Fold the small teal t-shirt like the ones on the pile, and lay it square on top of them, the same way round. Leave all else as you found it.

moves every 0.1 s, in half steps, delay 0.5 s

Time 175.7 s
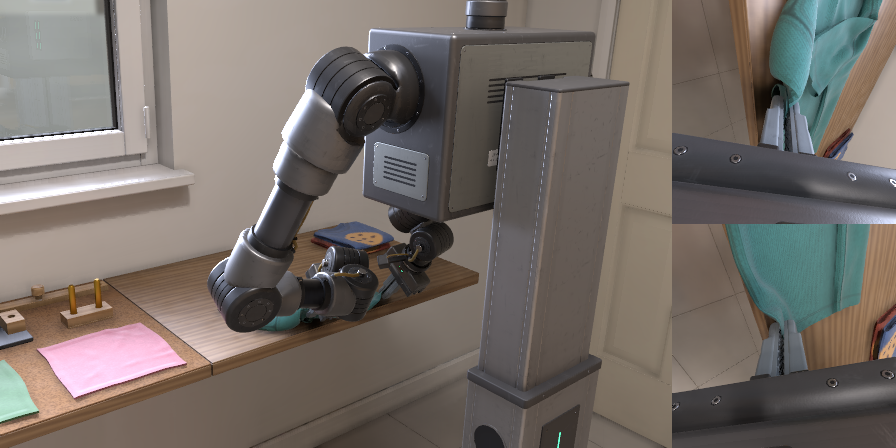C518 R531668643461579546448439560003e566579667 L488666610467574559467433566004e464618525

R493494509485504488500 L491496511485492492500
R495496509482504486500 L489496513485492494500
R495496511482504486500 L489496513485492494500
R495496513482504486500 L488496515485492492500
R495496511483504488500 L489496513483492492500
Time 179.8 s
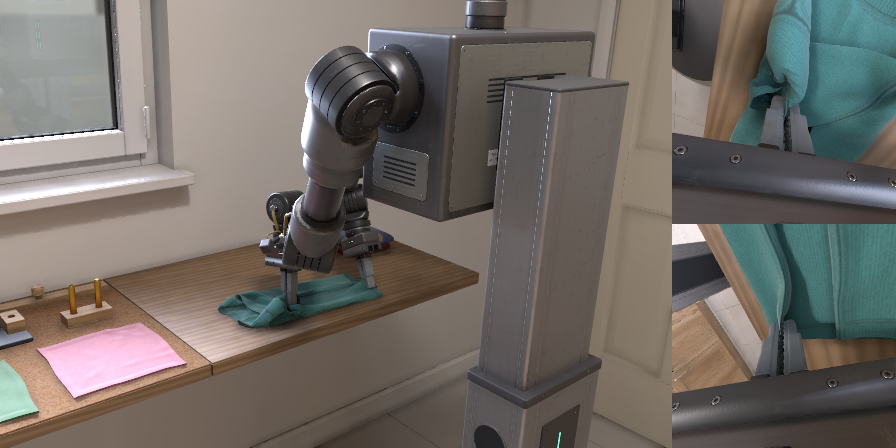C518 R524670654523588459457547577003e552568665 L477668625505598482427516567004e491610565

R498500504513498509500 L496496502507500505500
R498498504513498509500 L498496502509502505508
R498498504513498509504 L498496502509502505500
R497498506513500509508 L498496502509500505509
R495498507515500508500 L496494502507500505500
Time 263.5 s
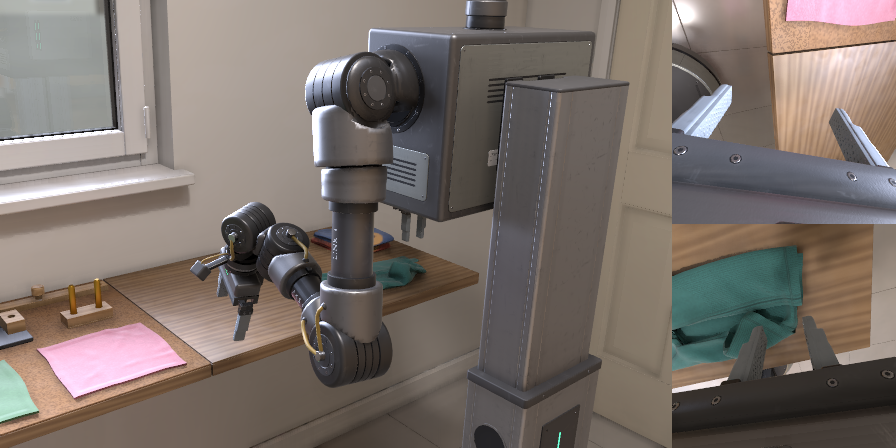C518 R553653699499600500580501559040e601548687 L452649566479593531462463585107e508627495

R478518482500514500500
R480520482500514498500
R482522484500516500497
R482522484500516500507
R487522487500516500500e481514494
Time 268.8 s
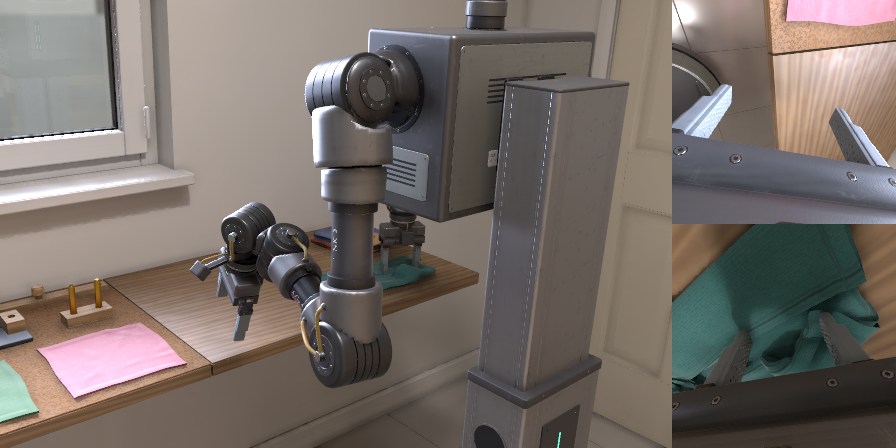C518 R545673690500600499596500527074e591564682 L452649566479593531462463585107e508628495

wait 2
R502502502502500500505
R504504502
R506502503500500500509
R508502503
R509502505500498500513
R506504503
R506502503500498500505
R508502503
R508502503500500500505
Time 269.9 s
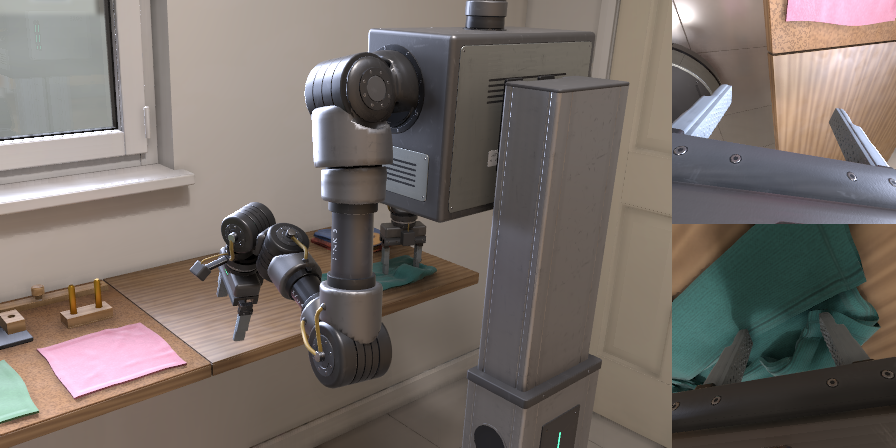C518 R545673690500600500596500527074e592564683 L452649566479593531462463585107e508628495

R508504503500500500500
R508502503500498500505
R509502505
R509502505500498500504
R506502503
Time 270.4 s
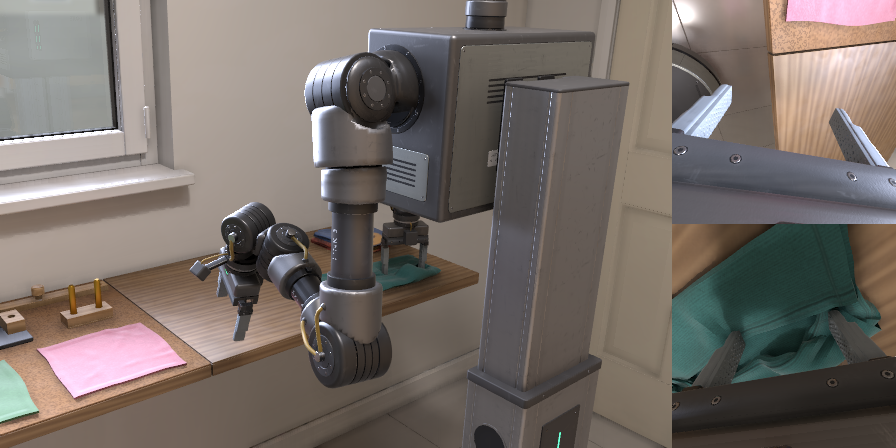C518 R547673691500600500596500528091e593564683 L452649566479593531462463585107e508628495

R506502503500498500505
R506502503
R506502503
hold
hold
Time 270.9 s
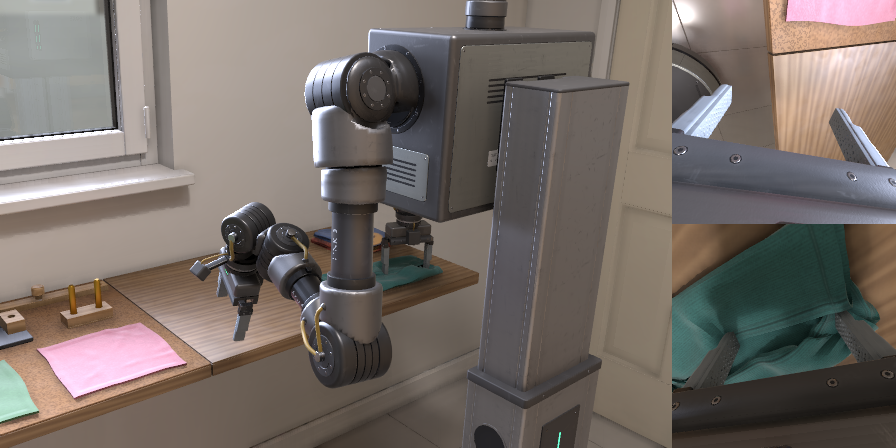C518 R549673692500600501596500529105e595564683 L452649566479593531462463585107e508628495

hold
R500494500
R500488500
R500484500
R500482500498498500497
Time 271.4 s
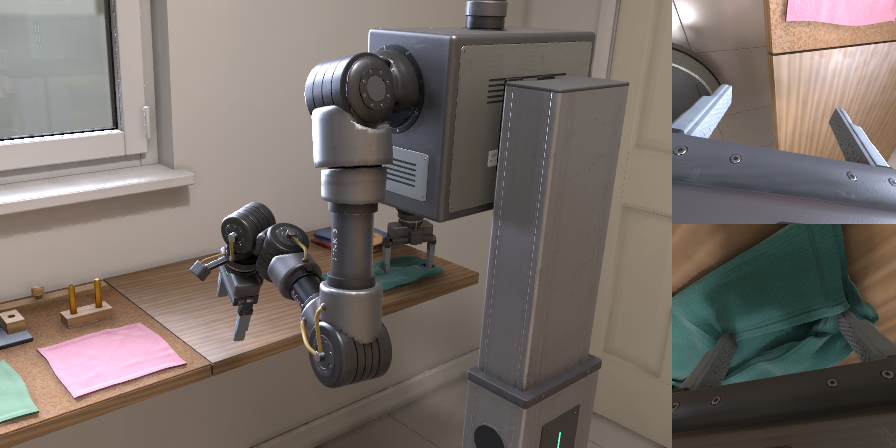C518 R550673693500600501595500530109e596563683 L452649566479593531462463585107e508628495

R500484500500488500500
R500486500500478500494
R500490500500470500500
R500488502500468500497
R500488500500468500500
R502488500500468500497
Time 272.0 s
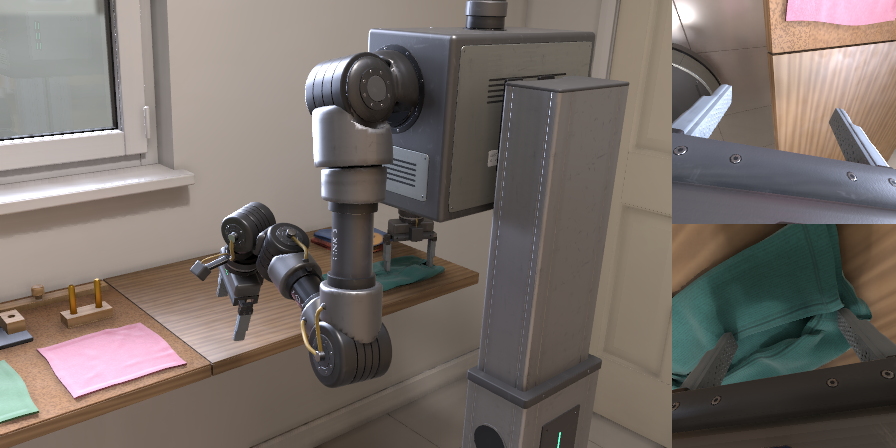C518 R550671693500600500595500531110e597562684 L452649566479593531462463585107e508628495

R502488500500468500500
R502488502500466500497e498480504
R500490502500466500500e496478504
R500492500500466500497
R500492502500464500500
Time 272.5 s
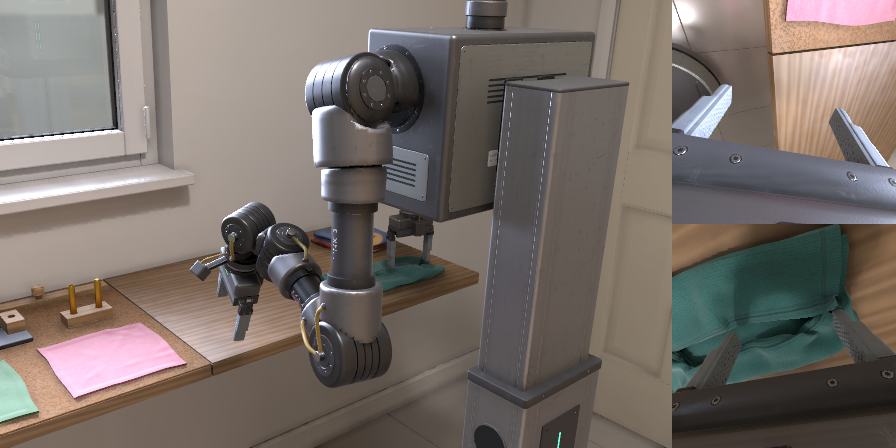C518 R550667693500600500585500552101e597559685 L452649566479593531462463585107e508628495

R502490504500464500496
R504490504500464500500
R502488504500464500497
R502490504500462500500
R502492504498462500497
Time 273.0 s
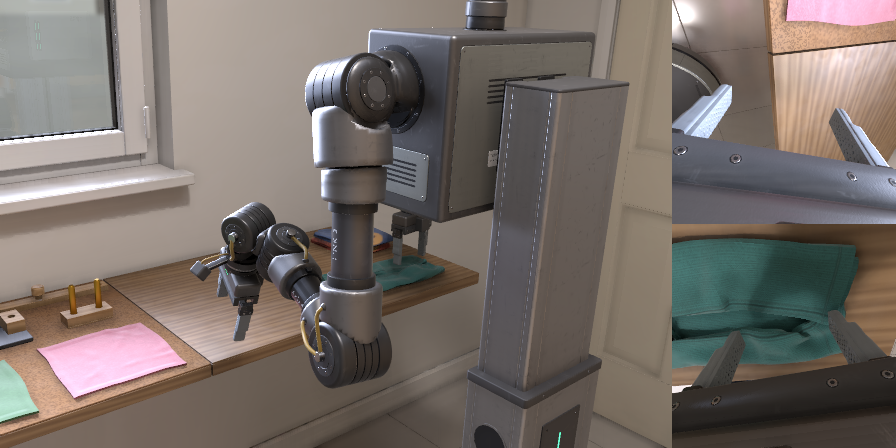C518 R551665693500600500567500574092e597555686 L452649566479593531462463585107e507628494

R502492504500464500500
R503492506500464500496
R504494504500462500500
R504494504500464500497e504496502
R504492504500464500500
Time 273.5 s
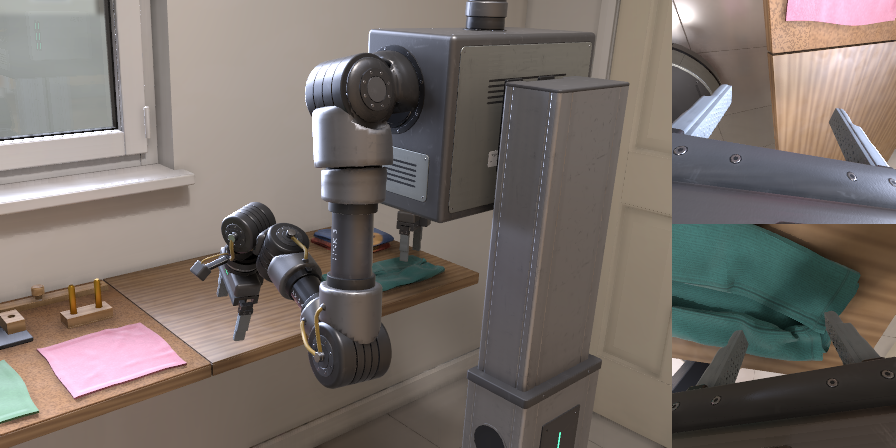C518 R551662694500600500540500592085e597552687 L452649566479593531462463585107e507628494

R505492506500464500497
R505492508500464500500e504498502
R505494506500464500497e512506499
R505494506500466500500
R505494508500466500497
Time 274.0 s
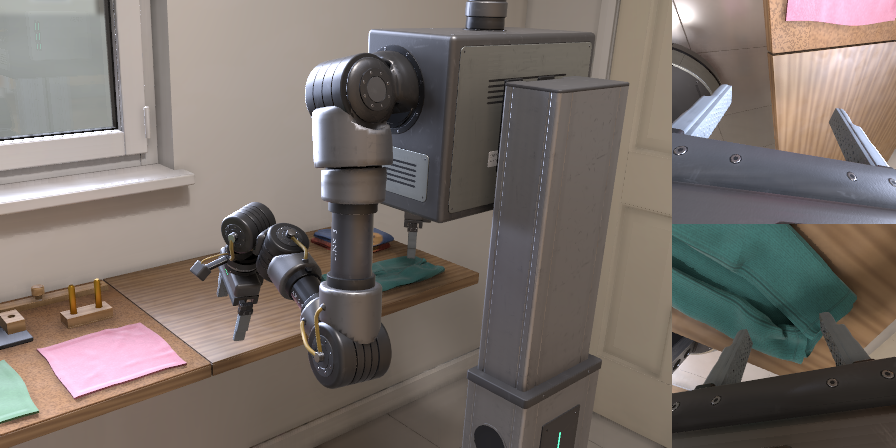C518 R552661695499600500509500600075e597549687 L452649566479593531462463585107e507628494

R505494506500466500500
R503494506500466500497
R503494506500468500500
R505496508500468500497e506504501
R505496506500470500500
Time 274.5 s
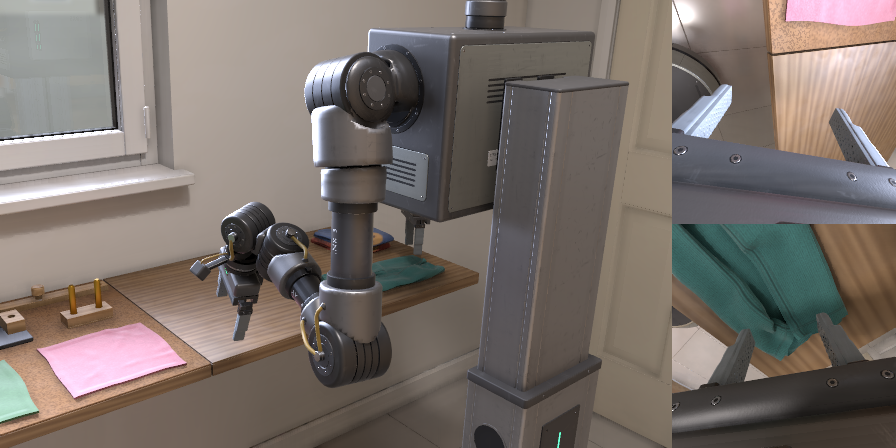C518 R553659697500600500478500598069e599549687 L452649566479593531462463585107e508627495

R507498505500472500500
R503498506500482500500
hold
hold
hold
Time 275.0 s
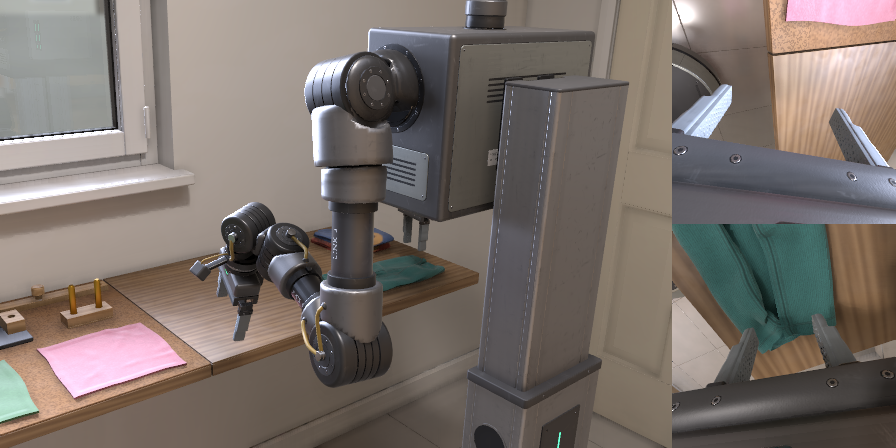C518 R554658698500600499451500587060e599547687 L452649566479593531462463585107e508628494

R506504501
R510508503500500500503
R515512504
R515514504
R515516504502500500495
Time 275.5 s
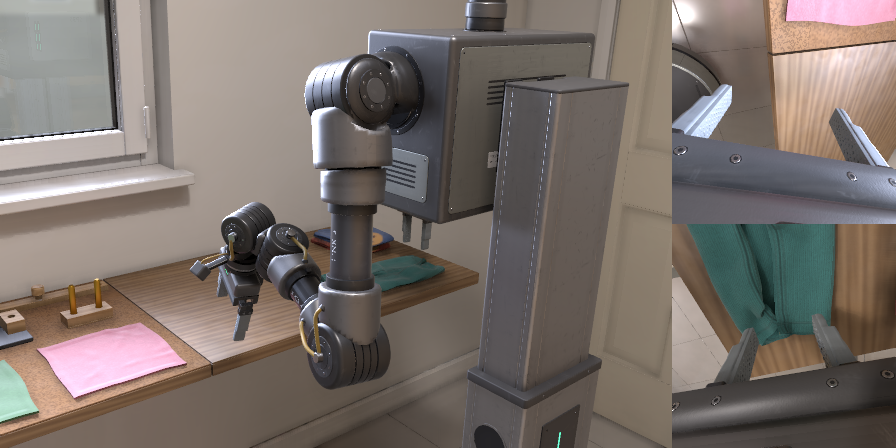C518 R555657699500600499440501580060e600547687 L452649566479593531462463585107e507628494

R513516505
R511518505
R509522505
R508524503
R506522501
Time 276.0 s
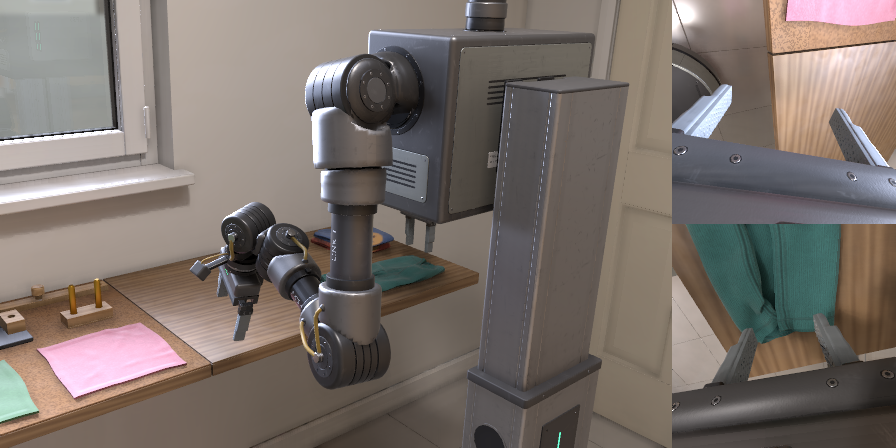C518 R558660700500600499440501580063e601549687 L452649566479593531462463585107e507628494

R504520502
R502522500500500500503
R502522502
R502518500500500500495
R502512500
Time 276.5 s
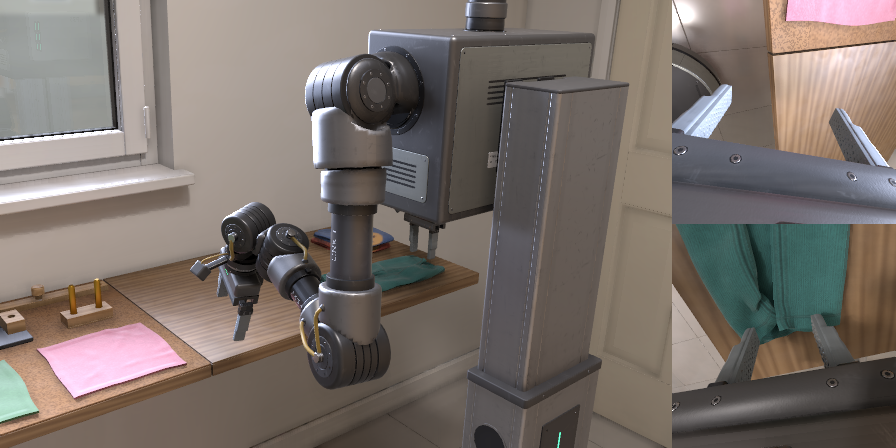C518 R560665701500600500440500580058e602552687 L452649566479593531462463585107e507628494

hold
hold
hold
hold
hold
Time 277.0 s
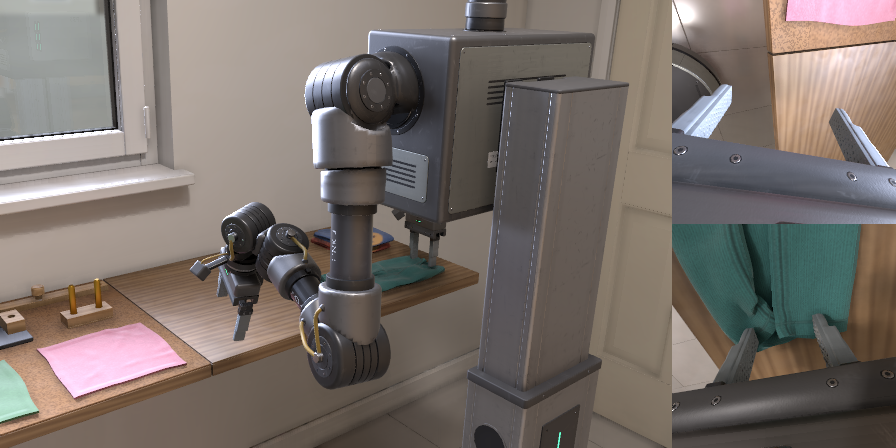C518 R561670701500600500440500580056e601556686 L452649566479593531462463585107e507628494

hold
R500502500
hold
R500502500
R500502500
R500504500
hold
R500502500
R500502500
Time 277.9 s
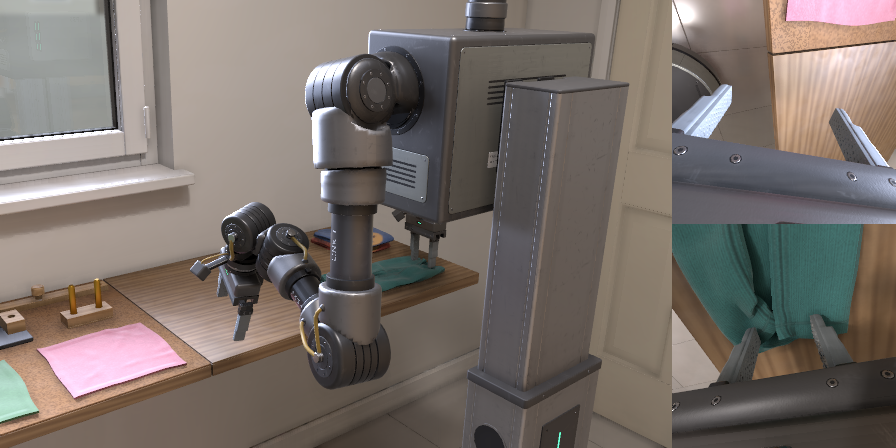C518 R561671701500600500440500580056e601556686 L452649566479593531462463585107e507628494

R500504500
hold
R500502500
R500502500
R500504498
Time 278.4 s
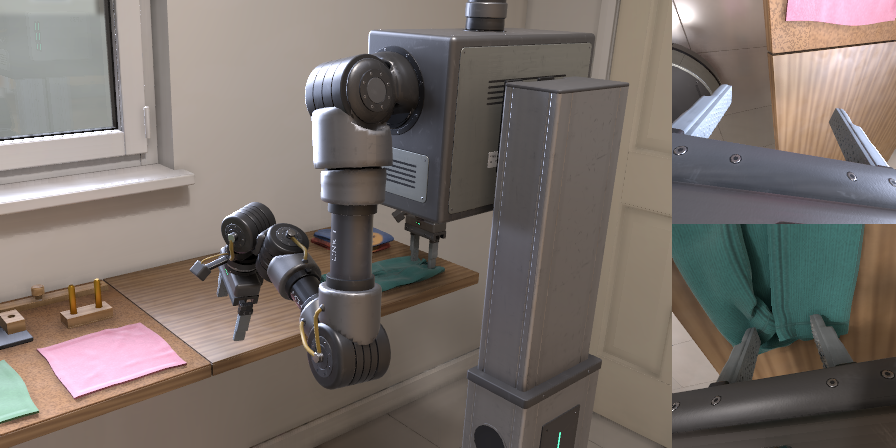C518 R561671701500600500440500580056e600557686 L452649566479593531462463585107e507628494

R500504498500500500505
hold
R500502500
R500502500
R500504500
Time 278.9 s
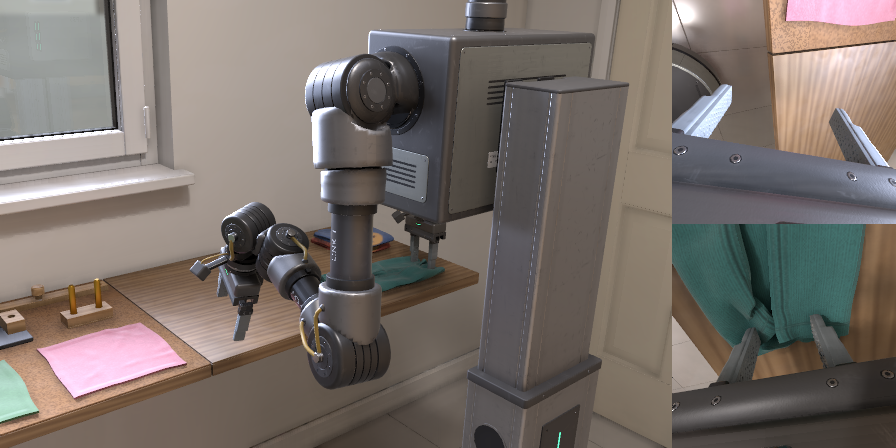C518 R561672702500600500440500580056e600557686 L452649566479593531462463585107e507628494

hold
R500502500500500500504
hold
R500502502500500500505
hold
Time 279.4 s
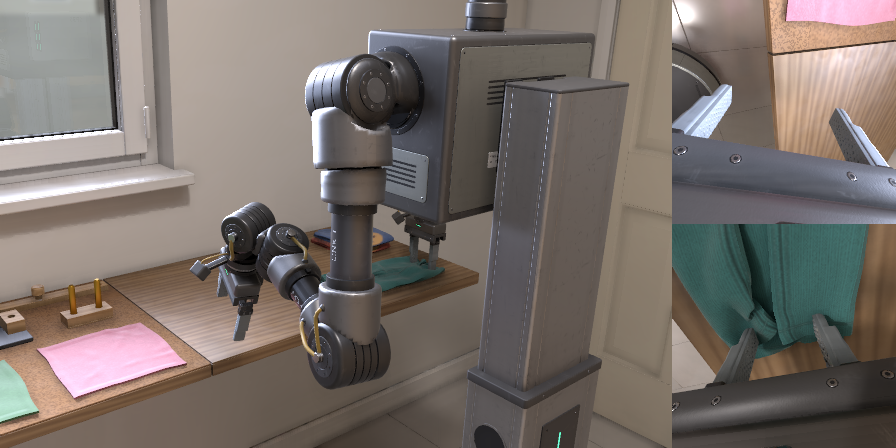C518 R561673701500600500440500580061e600558685 L452649566479593531462463585107e507628494

hold
hold
R500502500500500500505
hold
R500502500500500500504
